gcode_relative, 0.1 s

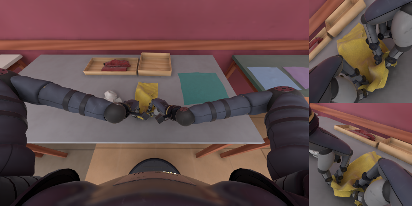R 413 27 36, 7 51 -86, 91 33 27, 0, tips 15 35 125, 23 48 125, 6 49 124, -10 43 56, -22 41 51. L 410 100 16, 2 -2 -100, -98 18 -3, 2, tips 15 -33 125, 24 -49 125, 7 -50 126, -10 -40 64, -21 -39 58. Base. Head 0 54. Camera 123 -1 524, 58 0 -81, 0 -100 0

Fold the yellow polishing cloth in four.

T1 G91 G1 X0.1 Y-0.4 Z4.1 A-0.5 B0.0 C-0.5 S0.0
T2 G91 G1 X0.1 Y0.7 Z5.4 A-2.1 B-0.1 C0.0 S0.0
T2 M100 (middle) -0.2 1.3 -0.3
T2 M100 (ring) 0.0 0.1 -1.2
T2 M100 (little) 0.0 -1.0 -1.8
